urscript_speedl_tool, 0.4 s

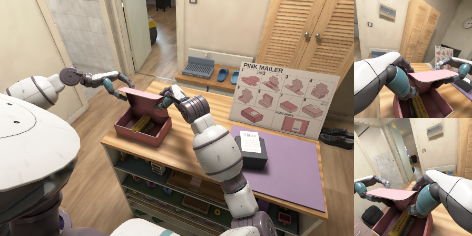R -92 574 721, -71 63 30, 27 -15 95, 34, tips 21 30 153, 30 85 154, 6 85 155. L -247 573 787, 70 64 -32, -52 15 -84, 35, tips 21 -31 153, 30 -86 155, 6 -85 154. Base. Camera 1649, -2 68 73, 100 3 0

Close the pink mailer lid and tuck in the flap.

speedl(in_tool([-0.024, -0.070, 0.031, -0.43, -0.10, -0.54]), a=5) # right
rq_move(183) # right
set_thumb([0.000, 0.000, 0.000]) # right
set_index([0.000, 0.000, 0.000]) # right
set_middle([0.000, 0.000, 0.000]) # right
speedl(in_tool([-0.022, 0.068, 0.033, 0.44, -0.10, 0.55]), a=5) # left
rq_move(182) # left
set_thumb([0.000, 0.000, 0.000]) # left
set_index([0.001, 0.002, -0.003]) # left
set_middle([0.000, 0.000, 0.000]) # left
set_base([0.000, 0.000, 0.000])
